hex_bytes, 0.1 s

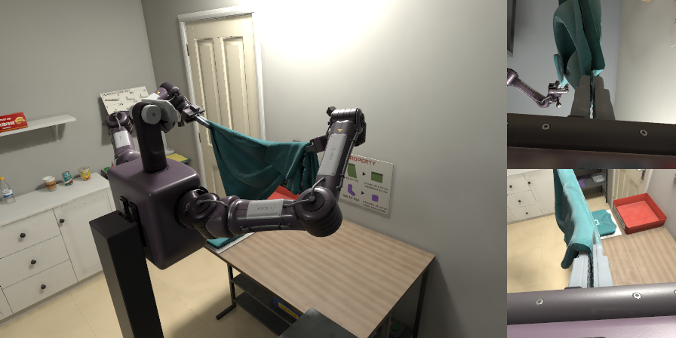R 173 390 1083, -47 47 75, 85 0 53, 3. L -237 389 1492, 75 47 -47, 54 0 84, 3. Base. Camera 1100, -3 39 92, 100 7 0

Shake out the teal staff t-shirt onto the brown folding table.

7F27C37E97F3807800FFF8037C57FE7F47F37FBF39800800800
